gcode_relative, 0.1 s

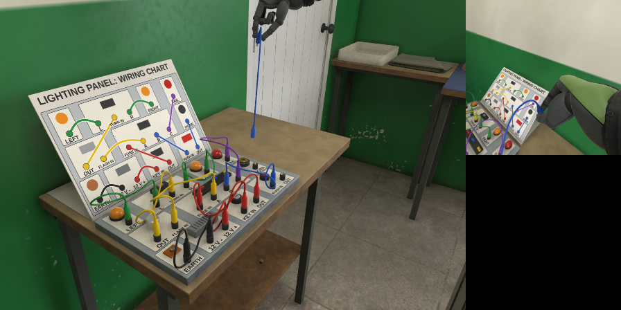R 489 -354 1170, 33 33 -88, 94 -6 33, 0, tips 16 37 124, 15 59 126, 7 46 63, -10 43 55. Camera 345 620 1332, 19 -86 -47, -98 -22 1

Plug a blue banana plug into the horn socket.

G91 G1 X-4.6 Y-1.5 Z-2.1 A2.8 B1.3 C1.7 S0.0
